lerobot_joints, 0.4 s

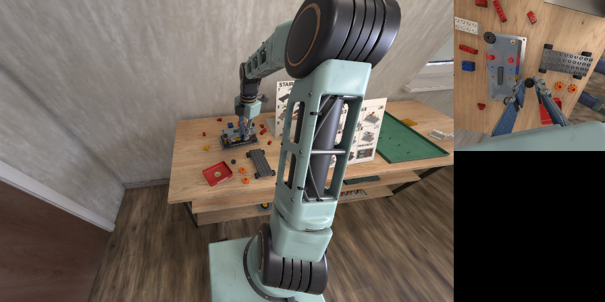R joints 16 26 16 97 -8 58 -117, 527 -33 120, 0 0 -100, -87 -50 0, 23. Torso joints 230. Base. Head -8 48. Camera -2 124 605, 66 -9 -74, -14 -99 0
{"j1.pos": 15.7, "j2.pos": 25.7, "j3.pos": 15.6, "j4.pos": 97.0, "j5.pos": -8.2, "j6.pos": 58.4, "j7.pos": -117.2, "grip.pos": 17, "t1.pos": 230.2, "forward.pos": 0.0, "left.pos": 0.0, "turn_left.pos": 0.0, "pan.pos": -7.9, "tilt.pos": 47.9}

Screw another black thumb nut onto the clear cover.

{"j1.pos": 19.8, "j2.pos": 28.2, "j3.pos": 18.5, "j4.pos": 92.5, "j5.pos": -10.2, "j6.pos": 60.7, "j7.pos": -134.3, "grip.pos": 7, "t1.pos": 230.2, "forward.pos": 0.0, "left.pos": 0.0, "turn_left.pos": 0.0, "pan.pos": -7.8, "tilt.pos": 47.8}
